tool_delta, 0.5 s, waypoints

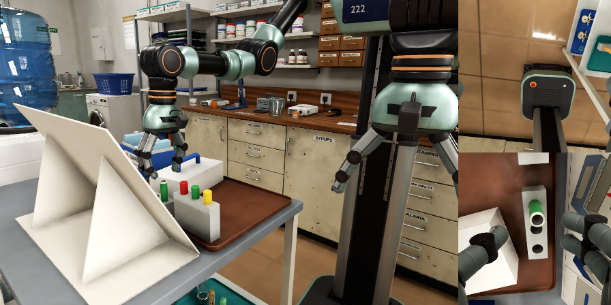R -150 222 636, -3 100 -4, -67 -5 -74, 47, tips 0 -33 146, 12 32 146, -12 32 147. L 222 163 354, 0 100 0, -80 0 60, 126, tips 0 75 145, 12 -74 147, -12 -74 147. Base. Camera 1201, 0 28 96, 100 0 0

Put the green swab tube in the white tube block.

R502502520500500500489t500506500i500495500m500495500 L500500500500500500500 B500500500
